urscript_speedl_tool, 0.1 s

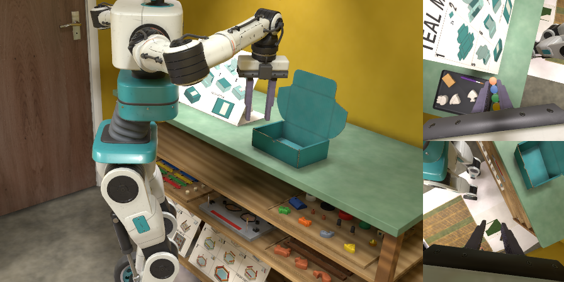R 145 462 1250, -1 100 9, 100 0 10, 43. L -161 548 2152, 18 98 -12, -45 -2 -89, 20. Base. Camera 722, 2 40 92, 100 -4 0

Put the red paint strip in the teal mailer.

speedl(in_tool([0.000, 0.000, 0.000, 0.00, 0.00, 0.00]), a=5) # right
rq_move(168) # right
speedl(in_tool([0.239, 0.127, -0.055, 0.09, -0.33, -0.66]), a=5) # left
rq_move(226) # left
set_base([0.000, 0.000, 0.00])
